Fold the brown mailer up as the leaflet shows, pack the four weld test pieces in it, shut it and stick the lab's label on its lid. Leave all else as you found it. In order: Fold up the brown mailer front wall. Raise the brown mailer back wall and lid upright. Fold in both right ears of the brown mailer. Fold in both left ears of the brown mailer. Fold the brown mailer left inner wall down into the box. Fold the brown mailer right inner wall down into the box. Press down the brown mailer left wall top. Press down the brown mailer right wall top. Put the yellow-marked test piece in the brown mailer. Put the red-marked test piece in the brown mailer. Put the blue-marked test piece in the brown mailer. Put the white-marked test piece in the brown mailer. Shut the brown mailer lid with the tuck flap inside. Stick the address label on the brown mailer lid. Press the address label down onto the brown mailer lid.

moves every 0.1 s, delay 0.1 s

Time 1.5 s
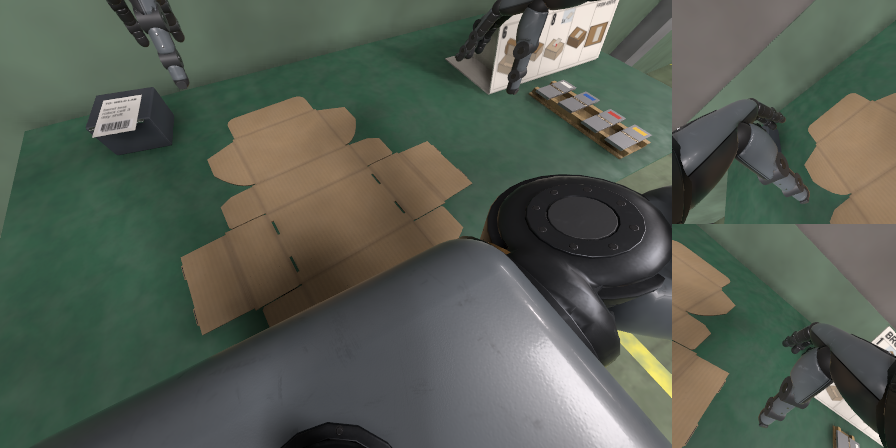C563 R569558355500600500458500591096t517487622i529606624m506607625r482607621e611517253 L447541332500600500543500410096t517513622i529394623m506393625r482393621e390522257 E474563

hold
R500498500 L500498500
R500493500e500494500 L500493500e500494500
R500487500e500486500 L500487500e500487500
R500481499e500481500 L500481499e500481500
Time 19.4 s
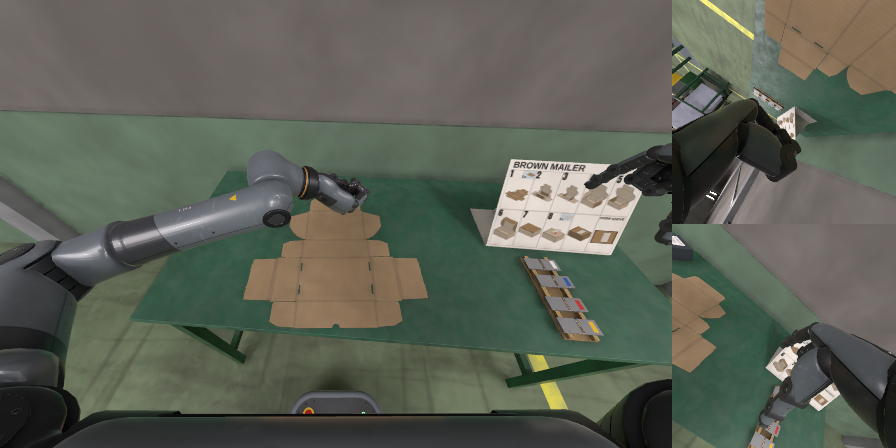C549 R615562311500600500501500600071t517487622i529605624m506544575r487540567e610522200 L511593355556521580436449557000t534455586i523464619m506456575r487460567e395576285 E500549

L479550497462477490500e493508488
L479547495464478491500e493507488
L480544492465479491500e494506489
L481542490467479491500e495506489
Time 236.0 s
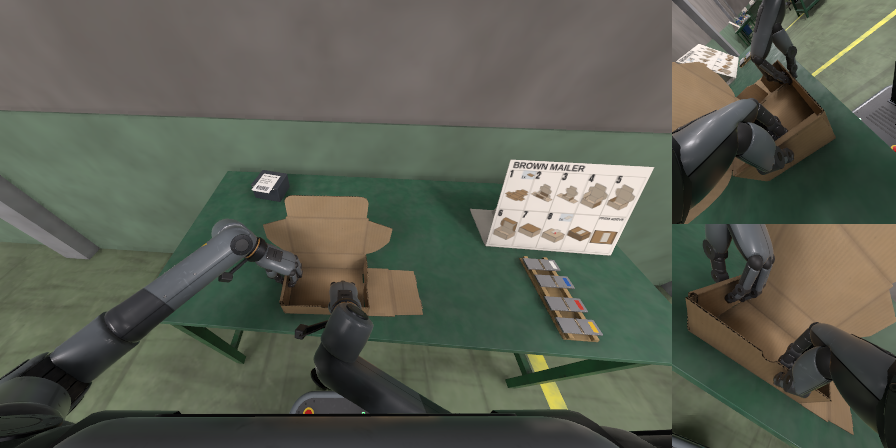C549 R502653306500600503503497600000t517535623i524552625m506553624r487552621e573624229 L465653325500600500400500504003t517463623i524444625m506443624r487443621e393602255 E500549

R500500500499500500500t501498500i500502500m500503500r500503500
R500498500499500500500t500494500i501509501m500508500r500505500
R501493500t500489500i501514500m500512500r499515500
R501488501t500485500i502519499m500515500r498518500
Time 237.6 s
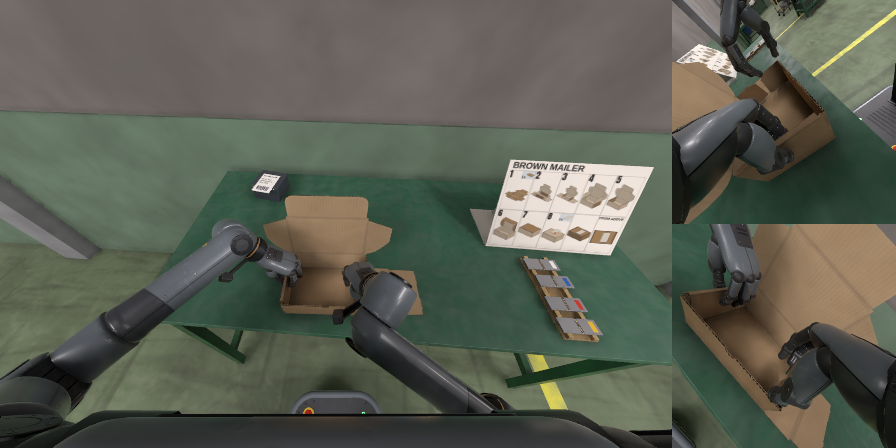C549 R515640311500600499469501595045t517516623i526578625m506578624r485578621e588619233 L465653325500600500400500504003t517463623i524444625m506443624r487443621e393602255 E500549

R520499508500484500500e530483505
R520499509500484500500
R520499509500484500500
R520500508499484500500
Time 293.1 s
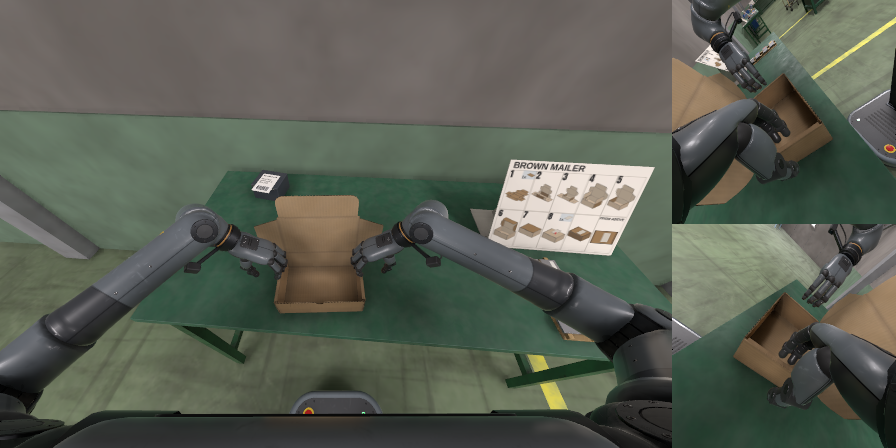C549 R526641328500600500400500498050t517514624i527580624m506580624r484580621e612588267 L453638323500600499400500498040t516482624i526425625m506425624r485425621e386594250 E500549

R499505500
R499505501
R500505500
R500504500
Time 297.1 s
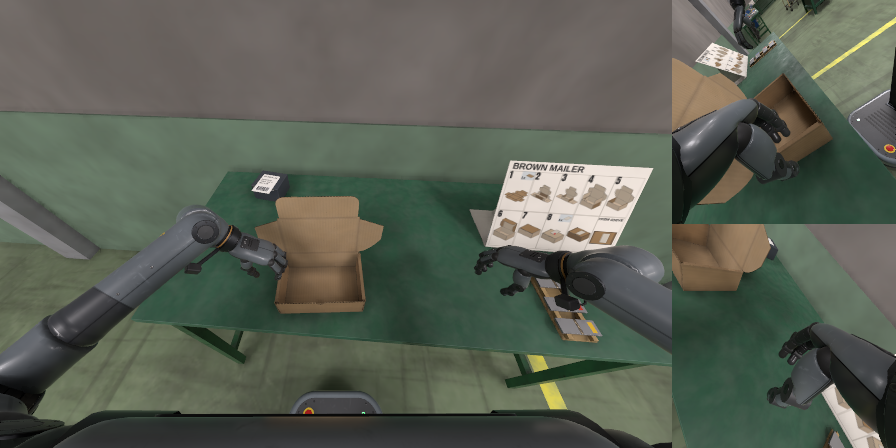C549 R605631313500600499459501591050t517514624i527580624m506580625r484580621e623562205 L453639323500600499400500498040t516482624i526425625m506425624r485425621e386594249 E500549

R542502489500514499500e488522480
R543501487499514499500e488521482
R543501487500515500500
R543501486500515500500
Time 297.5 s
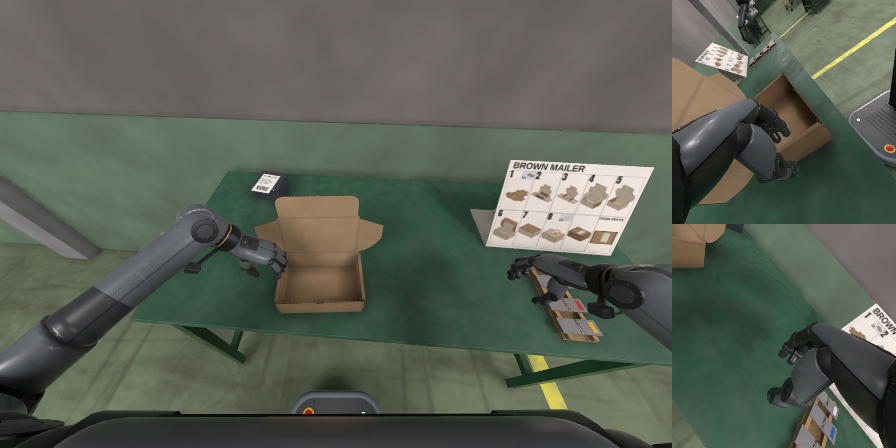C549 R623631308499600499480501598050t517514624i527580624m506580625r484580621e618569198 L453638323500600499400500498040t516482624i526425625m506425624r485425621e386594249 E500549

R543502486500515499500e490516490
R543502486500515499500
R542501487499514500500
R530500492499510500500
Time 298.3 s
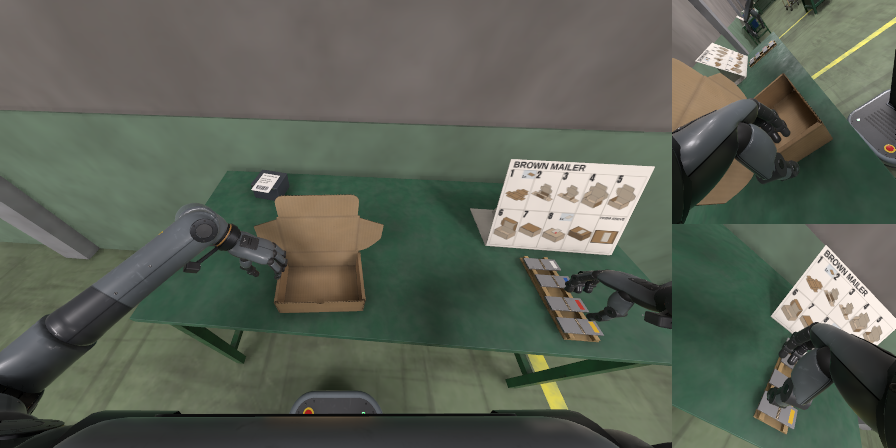C549 R647632301499600499509502600050t517514624i527580624m506580625r484580621e615574194 L453637323500600499400500498040t516482624i526425625m506425624r485425621e386594249 E500549

hold
hold
Rt500496501i500505501m500503500r500497499
Rt500487501i501511502m500510501r501483492
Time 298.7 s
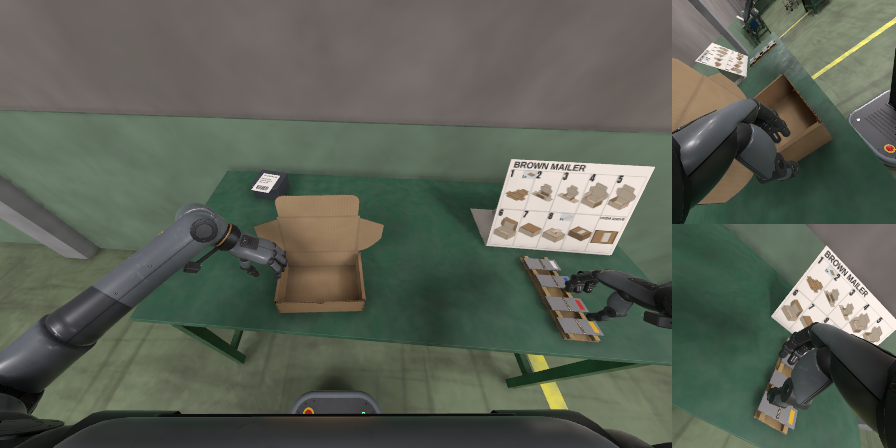C549 R647632301499600499509502600050t517514624i527580625m506580625r484580621e615574194 L453637323500600499400500498040t516482624i526425625m506425624r485425621e386594250 E500549

Rt500479499i502520500m500519500r502467475
R500500500t500479497i502520498m500523499r502464454
Rt500485497i501512498m500518499r501477458
Ri501507498
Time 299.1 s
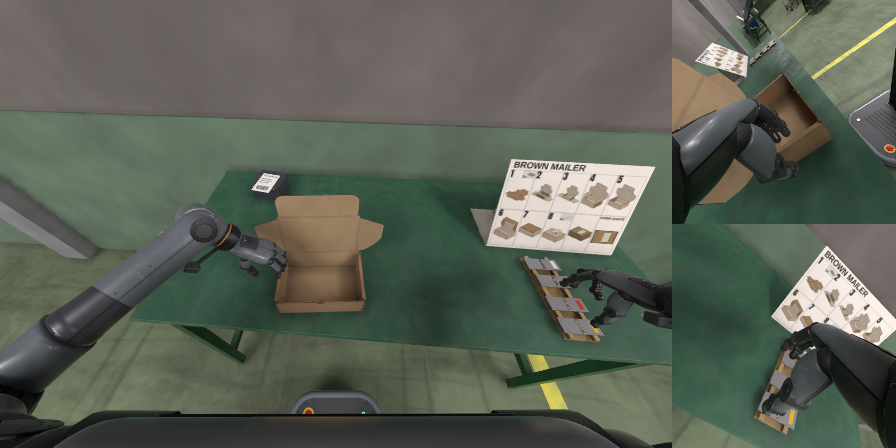C549 R647632301499600498509502600092t517493623i529602625m506601625r487543587e615574194 L453637323500600499400500498040t516482624i526425625m506425624r485425621e386594250 E500549

hold
Rr500500495
R502502500t500511502i499493501m500496500
R508508498t500517502i499486501m500490500
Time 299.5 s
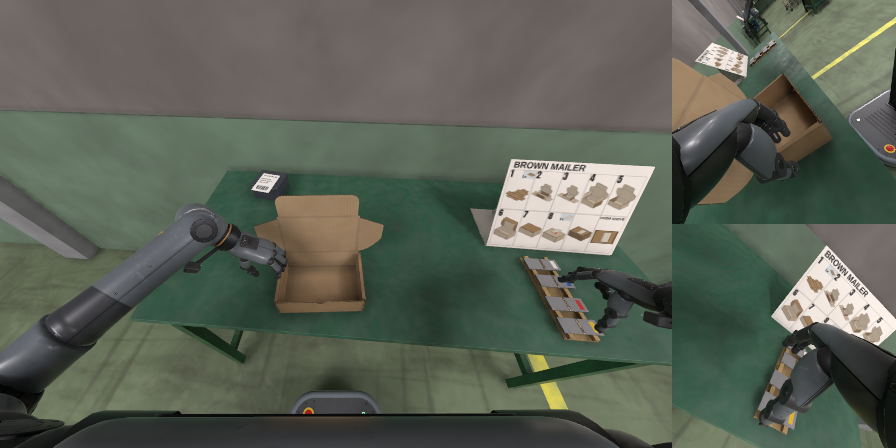C549 R647632301499600499509502600096t517488622i529606623m506607625r487540569e615574195 L453637323500600499400500498040t516482624i526425625m506425624r485425621e386594249 E500549

R513514497501500500500t500518502i499485501m500489500
R516517497t500513500i499488500m500489500r500500499
R516517496t500505500i499489500m500489500
R516517496t500506500i499495500m500488500
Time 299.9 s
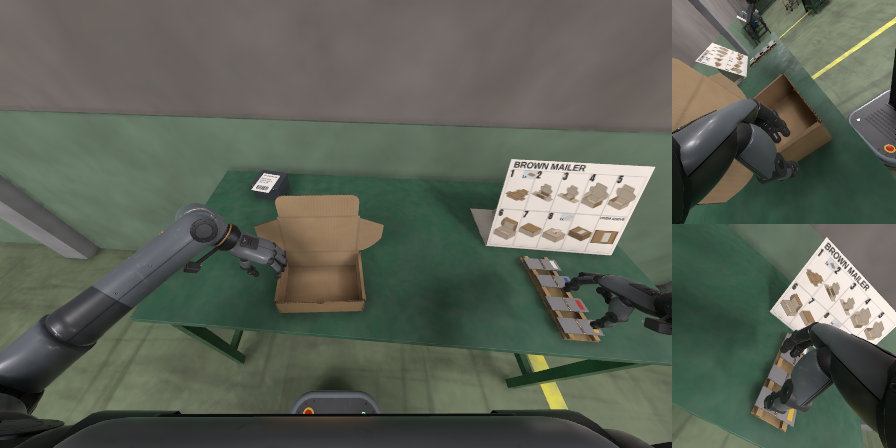C549 R653638300499600499509501600068t517507624i527588625m506594625r487540567e616576196 L453637323500600499400500498040t516482624i526425625m506425624r485425621e386594250 E500549

R517517495501500499500i500495500m500489500
R517516496t500509500i500499500m500501500
R514514496t500499500m500502500
R508507498t500502500i500498500m500497500
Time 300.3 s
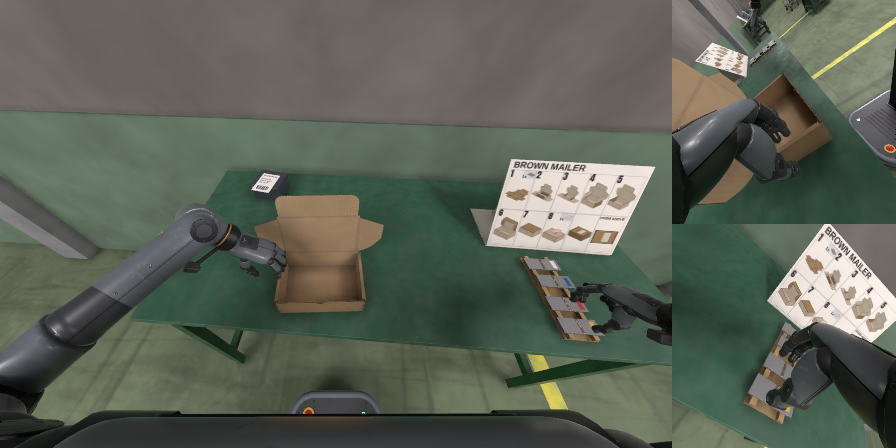C549 R660645298500600500508500600054t517513624i527583625m506586625r487540567e616579199 L453637323500600499400500498040t516482624i526425625m506425624r485425621e386594249 E500549

Rt500508499i500494500m500490499r500501498
R500500499t500499500i500499500m500498500r500501500
Rm500499500
R501501499m500502500r500500501
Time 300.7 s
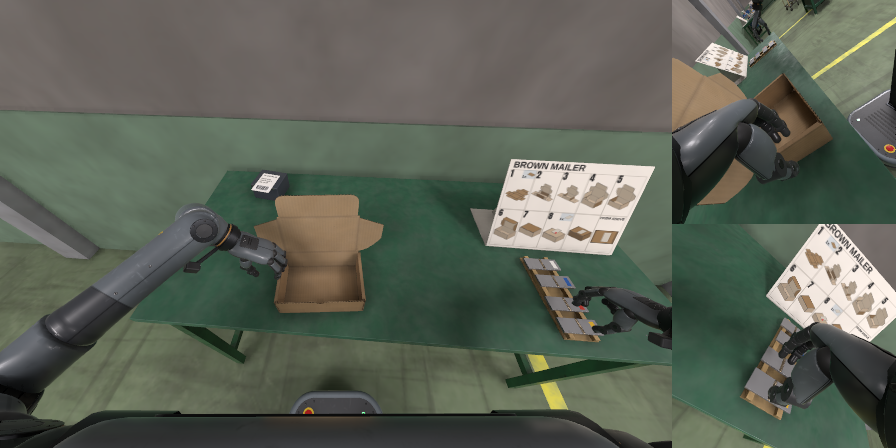C549 R662646297500600500509500600048t517516624i527580625m506581625r487541566e616579199 L453637323500600499400500498040t516482624i526425625m506425624r485425621e386594249 E500549

R504507498
R506512497
R507513497
R508512497
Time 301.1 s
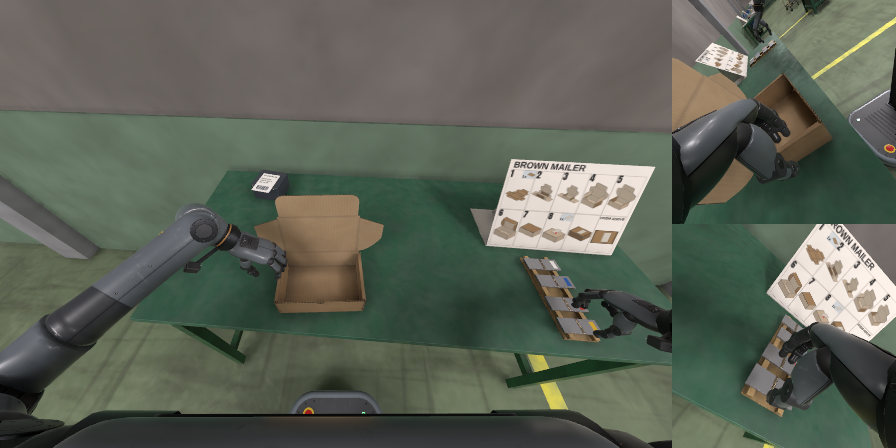C549 R663650296500600500509500600054t517511624i527582625m506582624r487541567e616581200 L453637323500600499400500498040t516482624i526425625m506425624r485425621e386594249 E500549

R508512497
R507511497
R505509498
R502507499
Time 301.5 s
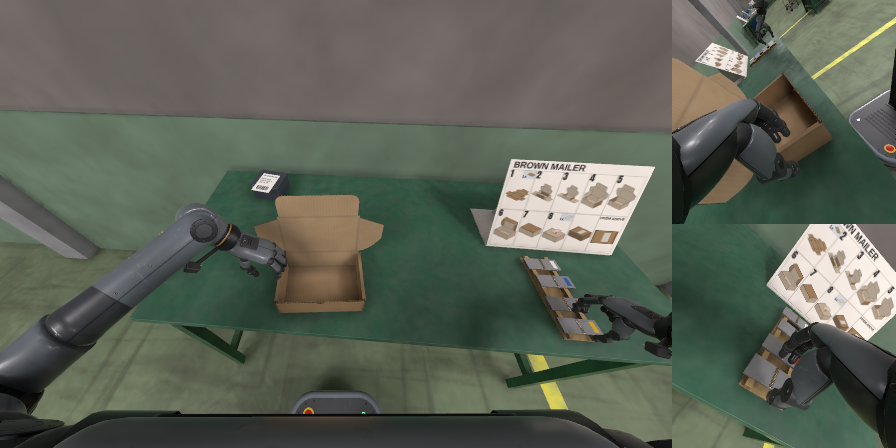C549 R667655295500600500509500600054t517511624i527582625m506582624r487541567e616583202 L453637323500600499400500498040t516482624i526425625m506425624r485425621e386594249 E500549

R499506500
R499505500
hold
hold
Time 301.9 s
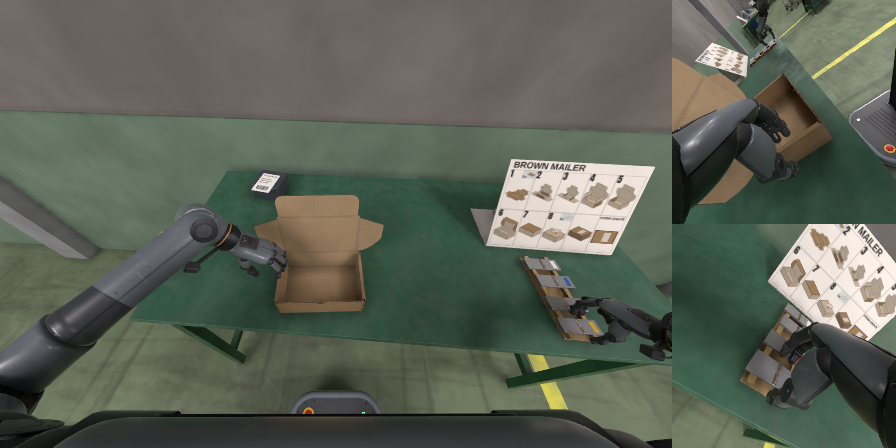C549 R667657295500600500509500600054t517511624i527582625m506582624r487541567e616584203 L453637323500600499400500498040t516482624i526425625m506425624r485425621e386594249 E500549

R500500499
R499502499
R499504499
R499505499
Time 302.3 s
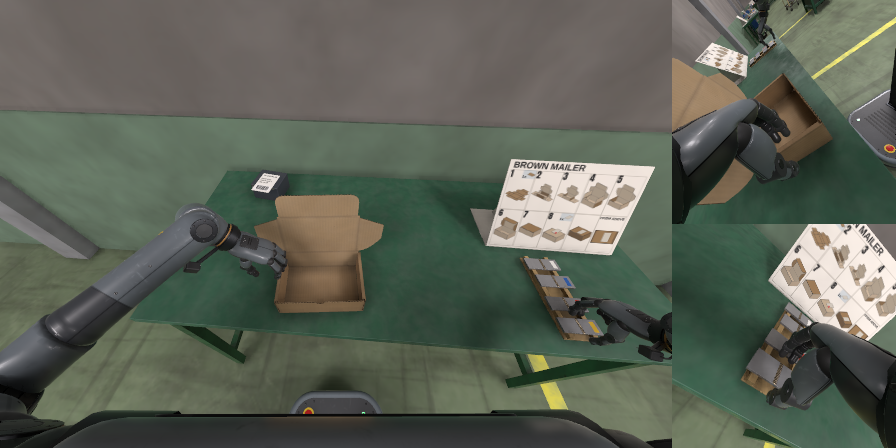C549 R666658295500600500509500600054t517511624i527582625m506582624r487541567e615584203 L453637323500600499400500498040t516482624i526425625m506425624r485425621e386594250 E500549

R499505499
R499505499
R500504500
R500504500
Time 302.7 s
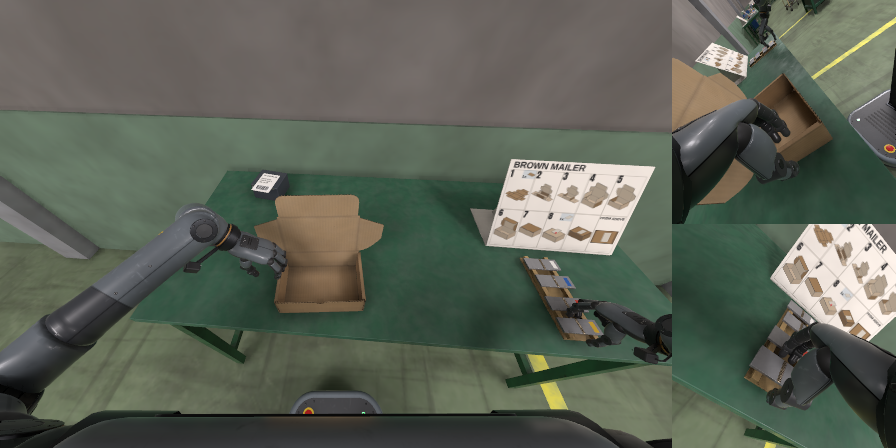C549 R666660294500600500509500600054t517511624i527582625m506582624r487541567e615585203 L453637323500600499400500498040t516482624i526425625m506425624r485425621e386594250 E500549

R500504500
R500503500
R500502500
hold
Rm500502501
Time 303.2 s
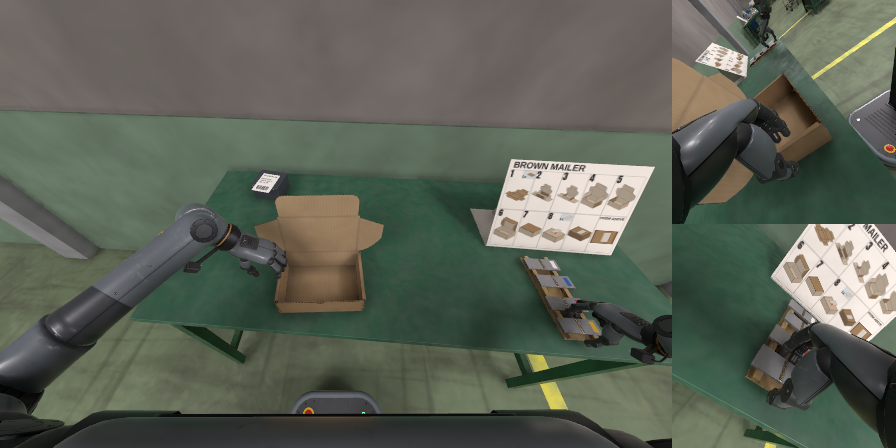C549 R666661295500600501509499600053t517511624i527582625m506581624r487541567e615586204 L453637323500600499400500498040t516482624i526425625m506425624r485425621e386594250 E500549

hold
Rt500506500i500495500m500496501
R501502501t500505500m500495500
R501502502t500505500m500495500
Rt500504500i500495500m500501500
R500502500t500504500i500495500
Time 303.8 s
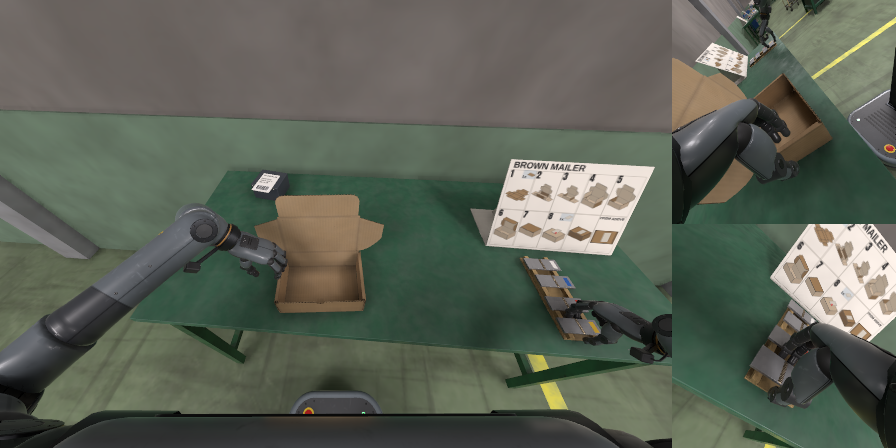C549 R667661295500600501509499600044t517516624i526577625m506577625r487541567e615586204 L453637323500600499400500498040t516482624i526425625m506425624r485425621e386594250 E500549

Rt500504500i500495500m500503500
Rt500504500i500501500
Rt500504500
Ri500497500m500499500
Rt501510498i499493499m500495499r500500498
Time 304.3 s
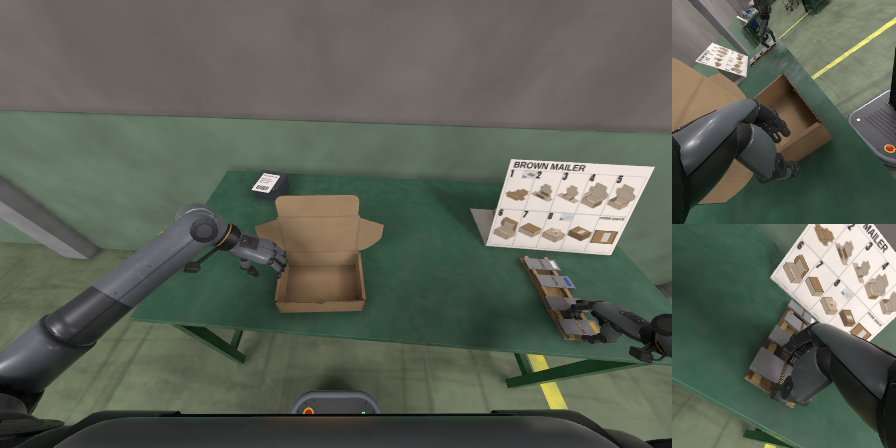C549 R666661295500600501509499600039t517521624i526576625m506578624r487541567e615586204 L453637324500600499400500498040t516482624i526425625m506425624r485425621e386594250 E500549

Rt501517496i499489498m500491498r500500497
Rt502522494i499488498m500490498
R500500498t502521494i499487497m500491498r500500497
R500499498t503522494i499485497m500489498r500500497
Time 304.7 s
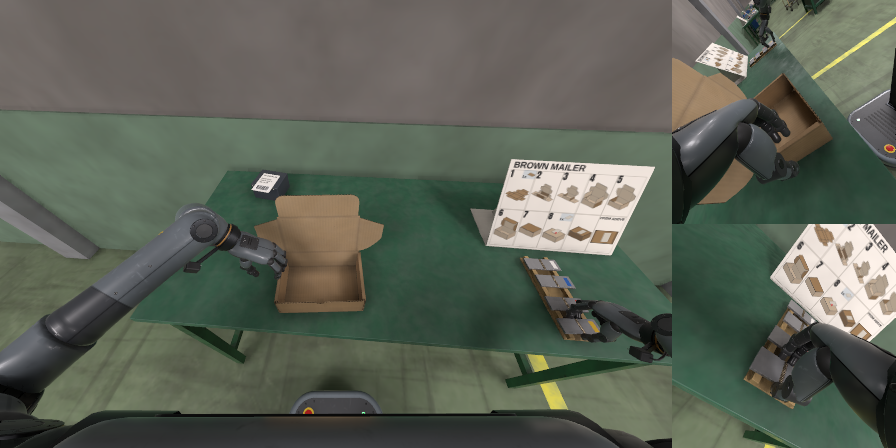C549 R666661295500600501509499600035t516523623i526574625m506575624r487541564e615586204 L453637323500600499400500498040t516482624i526425625m506425624r485425621e386594249 E500549

R501497498
R501496499r500500497
R500496500
R500495500
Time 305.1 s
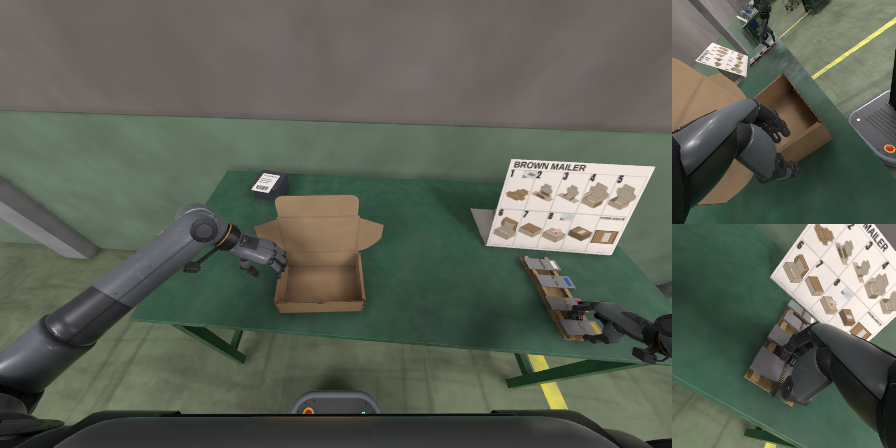C549 R666660294500600500509500600034t516523623i526573625m506574624r487541560e615585203 L453637323500600499400500498040t516482624i526425625m506425624r485425621e386594249 E500549

R500494500t503523494i499486497r500501497
R499491501
R499488500
R500485500
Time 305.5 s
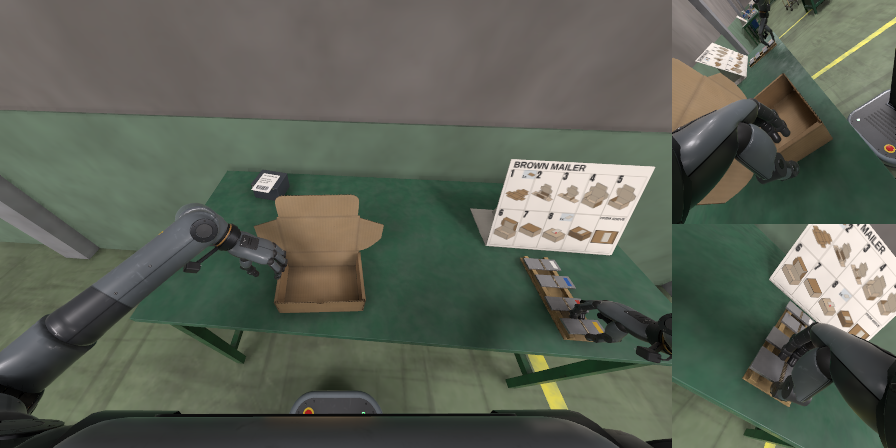C549 R666658295500600500509500600034t516523624i526573625m506574624r487542557e615584202 L453637323500600499400500498040t516482624i526425625m506425624r485425621e386594249 E500549

R500484500r500501499
R500486500
R500492499
hold
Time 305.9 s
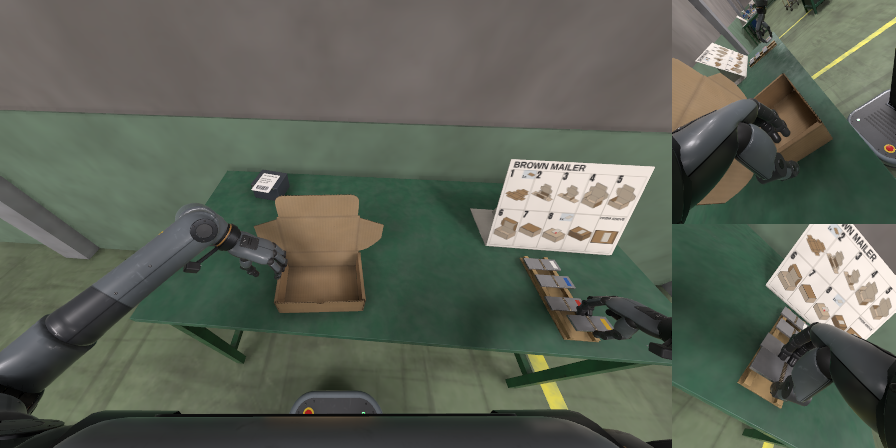C549 R667652295500600500509500600034t516523624i526573625m506574624r486543556e616582201 L453637323500600499400500498040t516482624i526425625m506425624r485425621e386594250 E500549

hold
hold
R494486501e502490496 L495498501500498500500
R488474502 L489497501500496500500
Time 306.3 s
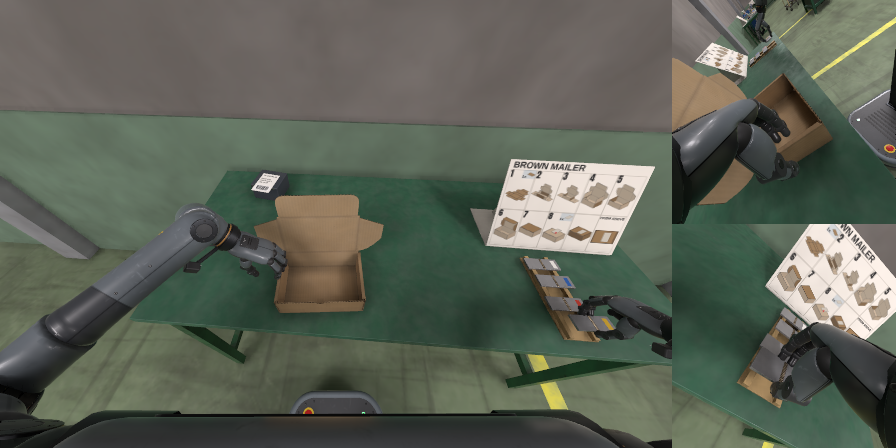C549 R665650294500600500509500600034t517523624i526573625m506574624r486543556e615580200 L452637324500600499400500497040t516482624i526425625m506425624r485425621e385594249 E500549

R485467503 L487497501500496500500
R482469503499499500500 L487497500500496500500
R473478508499495501500 L487497501500496500500
R462489512500491501500 L488498501500496500500
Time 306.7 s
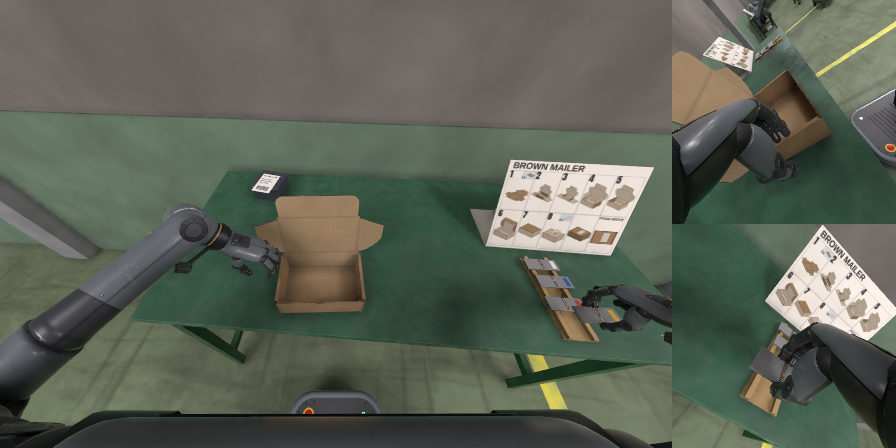C549 R657638297500600500506500600034t517523624i526573625m506574624r486543556e616576196 L447636324500600499400500490040t516482624i526425625m506425624r485425621e384592246 E500549

R457494514500490500500 L489497502500496500500
R455494514500490500500 L489496502500496500500
R455493513500490500500e502495501 L488497501500496500500
R455493513500489501500 L487497501500495500500
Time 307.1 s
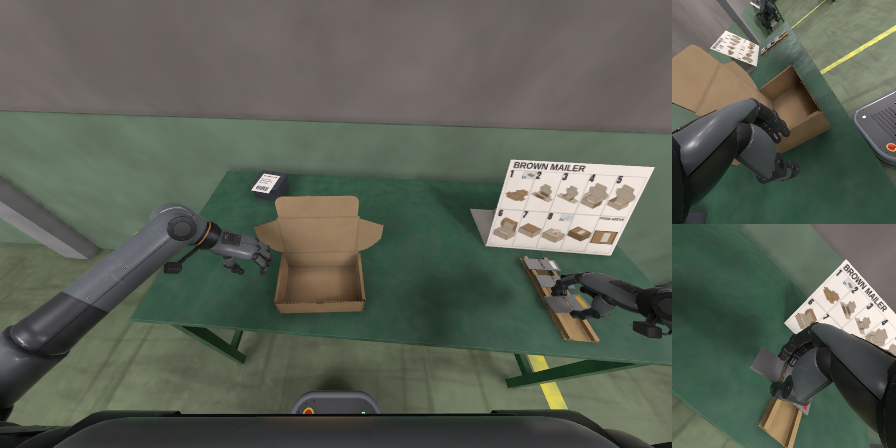C549 R638636303500600499490501600034t517523624i526573625m506574624r486543556e616575195 L442635325500600499401500484040t516482624i526425625m506425624r485425621e383591243 E500549

R455494514500489501500 L487497501500495500500
R454495514500489500500 L488497502500496500500
R453496514500487500500 L489497502500496500500
R451497515500484500500 L489496501500496500500
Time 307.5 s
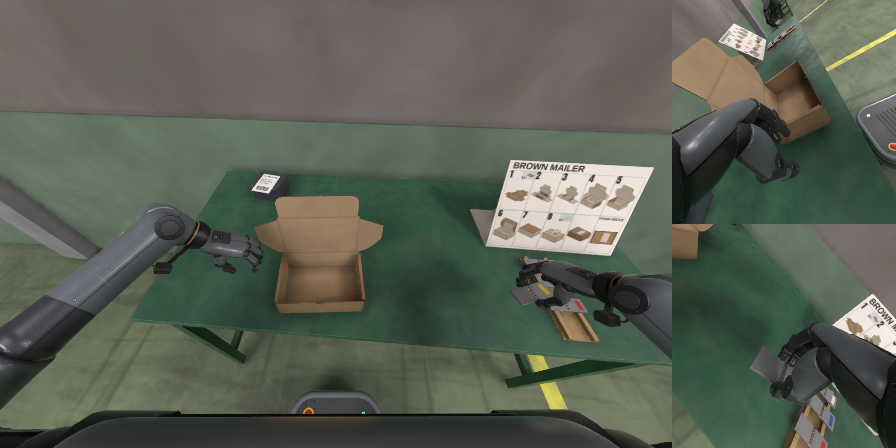C549 R618634309500600499473501596034t517523624i526573625m506574624r486543556e618574199 L437634326500600499403500477040t516482624i526425625m506425624r485425621e381589241 E500549

R451498514500483501500e510496519 L489496501500496500500
R451499513500483501500 L489496501500496500500
R452500513500483501500
R452499514501483500500 L498499500
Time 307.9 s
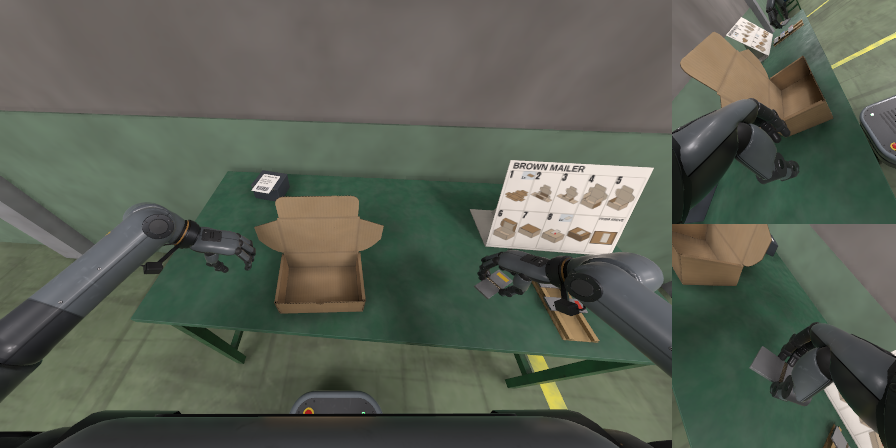C549 R597634315500600499449501586034t517523624i526573625m506574624r486543556e622573209 L433632326500600499404500473040t516482624i526425625m506425624r485425621e381588239 E500549

R452499514501483500500
R452499514500483501500
R453498514500483501500
R453498513500484501500
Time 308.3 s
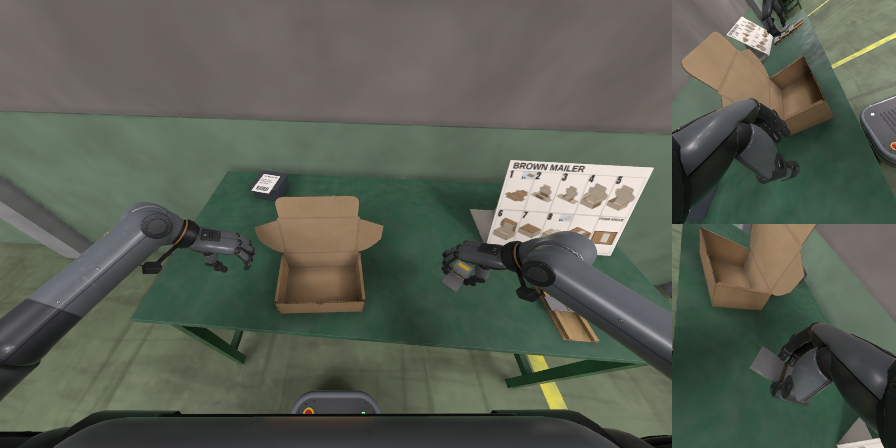C549 R576634321500600499429501570034t517523624i526573625m506574624r486543556e626573224 L433632326500600500404500473040t516482624i526425625m506425624r485425621e381588239 E500549

R451500509501485501500
R449501505501486501500
R448501503500486500500
R449501504500487500500
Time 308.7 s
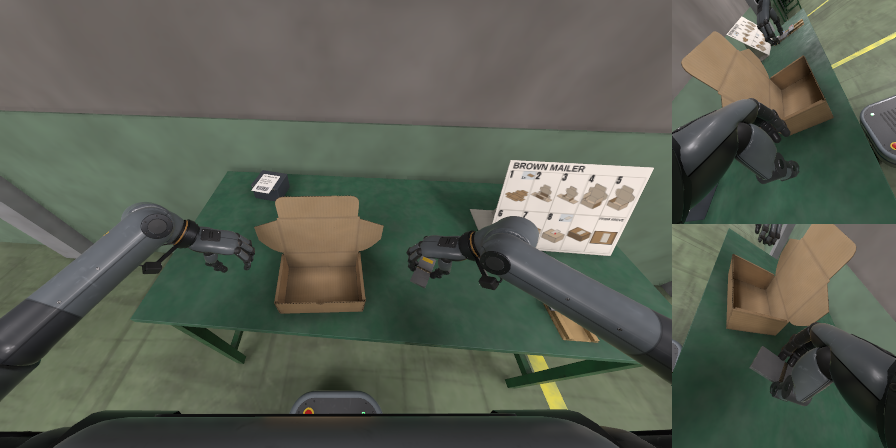C549 R554635324501600499415501553034t517523624i526573625m506574624r486543556e624580239 L433632326500600500404500473040t516482624i526425625m506425624r485425621e381588239 E500549

R449502504501487501500
R450502504501487501500
R450501504500486501500
R450500503500486501500
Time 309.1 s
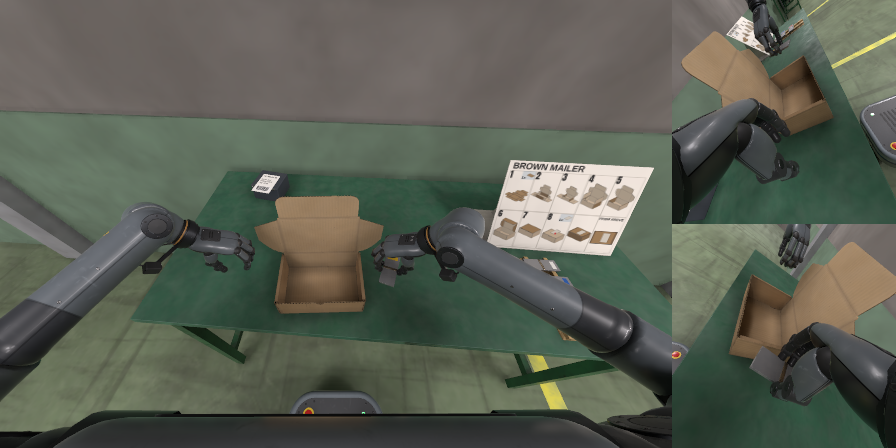C549 R532636326501600499406501535034t517523624i526573625m506574624r486543556e616590255 L433632326500600500404500473040t516482624i526425625m506425624r485425621e381588239 E500549

R450500503500487501500
R450500503501487500500
R450500503501487500500
R449500503500487501500
